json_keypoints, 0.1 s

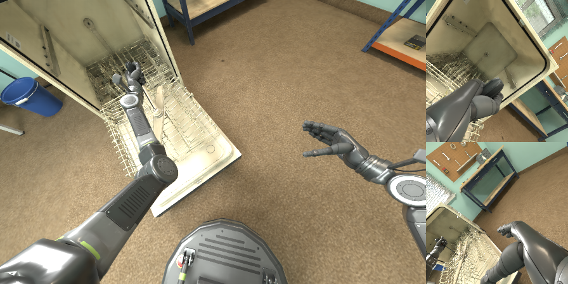R 561 -191 375, 10 97 -24, 98 -14 -15, 96, tips 15 -12 123, 21 106 124, 4 106 125, -13 107 122, -28 104 102. L 827 467 391, 94 -33 -7, -33 -94 0, 0, tips 37 -76 94, 20 -40 67, 6 -38 66, -11 -36 54, -27 -32 58. Camera 329 18 800, 38 17 -91, 18 -98 -11
{"right": {"points": [548.7, -307.3, 403.0, 504.5, -183.1, 383.4, 618.0, -199.6, 366.0], "thumb": [15.0, -12.0, 123.1], "index": [21.1, 105.7, 124.2], "middle": [4.0, 106.2, 125.3], "ring": [-12.5, 106.7, 121.6], "little": [-28.1, 104.4, 102.2]}, "left": {"points": [713.6, 506.6, 399.6, 823.3, 457.8, 391.0, 829.9, 476.7, 391.0], "thumb": [36.5, -75.5, 94.1], "index": [20.4, -40.3, 67.3], "middle": [5.6, -38.4, 66.3], "ring": [-10.6, -35.8, 53.6], "little": [-26.9, -31.9, 57.6]}}

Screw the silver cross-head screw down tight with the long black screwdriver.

{"right": {"points": [548.6, -307.4, 402.8, 504.4, -183.2, 383.3, 617.9, -199.7, 365.9], "thumb": [14.9, -11.9, 123.1], "index": [21.1, 105.6, 124.3], "middle": [3.9, 106.2, 125.3], "ring": [-12.6, 106.7, 121.6], "little": [-28.2, 104.3, 102.2]}, "left": {"points": [723.2, 511.4, 398.7, 808.9, 427.1, 391.2, 821.7, 442.5, 391.0], "thumb": [33.0, -82.6, 87.2], "index": [21.5, -40.9, 60.4], "middle": [5.9, -41.4, 63.2], "ring": [-10.8, -37.7, 53.2], "little": [-26.2, -31.0, 57.2]}}
